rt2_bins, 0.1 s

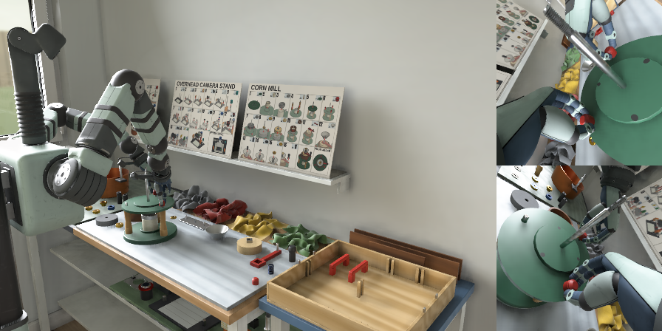R 456 -2 158, 0 0 -100, 69 73 0, 12, tips 13 25 104, 20 50 105, 5 50 106, -8 36 47. L 513 121 158, 0 0 -100, -57 82 0, 12, tips 13 -26 104, 20 -51 105, 5 -51 105, -9 -36 47. Base. Camera -375 -1211 657, 70 66 -25, 68 -73 -1

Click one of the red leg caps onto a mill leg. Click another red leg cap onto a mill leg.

0 128 128 127 128 128 128 254 128 128 128 128 128 128 128 128 128 128 128 128 128 128 128 128 128 128 255 128 128 128 128 128 128 128 128 128 128 128 128 128 128 128
